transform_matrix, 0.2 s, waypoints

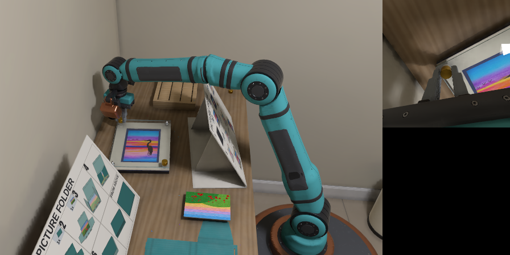R 782 388 54, 0 0 -100, -82 -57 0, 21. Base. Camera -342 1015 1001, 59 -53 -61, -65 -76 4
matrix: 0.565 -0.825 0.000 0.782 -0.825 -0.565 0.002 0.388 -0.002 -0.001 -1.000 0.054; gripper: 0.021
base: 0.000 0.000 0.000

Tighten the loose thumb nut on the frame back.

matrix: 0.661 -0.750 -0.001 0.782 -0.750 -0.661 0.001 0.387 -0.002 0.001 -1.000 0.054; gripper: 0.036
